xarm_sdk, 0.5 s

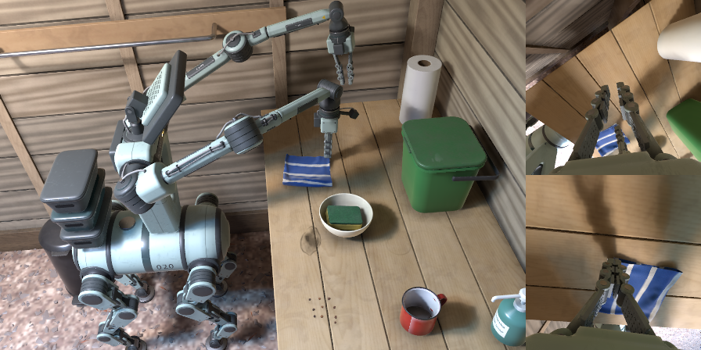R 653 36 872, -1 0 -100, -12 -99 0, 0. L 747 265 1007, 16 -6 -98, 93 -34 17, 16. Camera 454 -1217 1935, -1 74 -67, 100 -4 -7
right.set_servo_cartesian([653.0, 35.9, 872.2, 179.8, 0.4, -6.8])
right.set_gripper_position(0)
left.set_servo_cartesian([747.1, 265.1, 1006.9, 169.9, 0.2, 70.0])
left.set_gripper_position(115)

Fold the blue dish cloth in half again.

right.set_servo_cartesian([608.0, 36.7, 896.4, 179.8, 0.3, -6.7])
right.set_gripper_position(220)
left.set_servo_cartesian([746.8, 265.2, 1007.3, 169.9, 0.2, 70.0])
